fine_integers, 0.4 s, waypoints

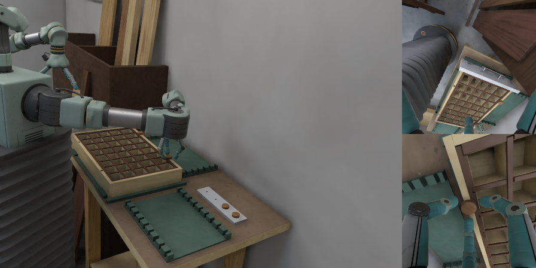R 469 -391 85, 0 0 -100, -27 96 0, 41, tips 0 -29 146, 25 14 147, -25 14 146. L 445 209 265, 0 0 -100, 89 45 0, 142, tips 0 109 127, 95 -55 129, -95 -55 129. Base. Camera -691 -1046 715, 85 38 -37, 44 -89 11
46884,-39054,8488,-4317,31112,24,4134,0,-2872,14643,2456,1428,14658,-2511,1428,14643,44473,20900,26485,16486,26698,-53,14210,0,10919,12702,9487,-5488,12902,-9489,-5484,12902,0,0,0

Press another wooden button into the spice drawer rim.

46139,-42154,12496,-4209,31173,96,4205,0,-2817,14638,2472,1424,14653,-2499,1421,14648,44432,20978,26477,16490,26704,-62,14210,0,10930,12690,9573,-5547,12802,-9575,-5543,12802,-22,-15,-1
